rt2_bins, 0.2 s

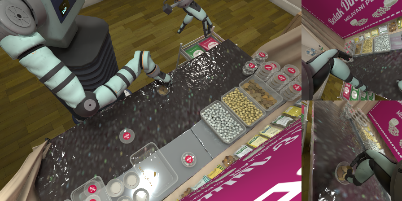R 478 -83 27, 0 0 -100, 100 -7 0, 3, tips 15 27 90, 15 48 91, 6 37 56. L 560 -25 317, 0 0 -100, -100 0 0, 81, tips 13 10 103, 18 -89 104, 3 -89 105. Camera 509 -573 775, -9 47 -88, 98 19 0

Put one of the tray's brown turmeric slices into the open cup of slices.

0 128 127 119 128 129 128 255 128 128 128 128 128 128 128 128 128 128 128 128 128 128 128 0 128 128 128 128 128 128 128 128 128
